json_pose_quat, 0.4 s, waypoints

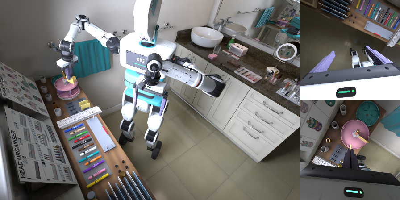R 262 -489 202, -2 -20 -98, -99 10 0, 2. L 407 168 354, 0 0 -100, 0 -100 0, 128. Base. Camera 970 349 961, -70 -22 -68, -39 92 10
{"right": {"position": [0.262, -0.489, 0.202], "rotation": [0.075, 0.665, -0.739, 0.069], "gripper": 0.002}, "left": {"position": [0.407, 0.168, 0.354], "rotation": [0.000, 1.000, 0.001, 0.000], "gripper": 0.128}, "base": [0.000, 0.000, 0.000]}

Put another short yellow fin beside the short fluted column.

{"right": {"position": [0.256, -0.532, 0.208], "rotation": [0.088, 0.507, -0.856, 0.053], "gripper": 0.000}, "left": {"position": [0.407, 0.167, 0.353]}, "base": [0.000, 0.000, -0.001]}
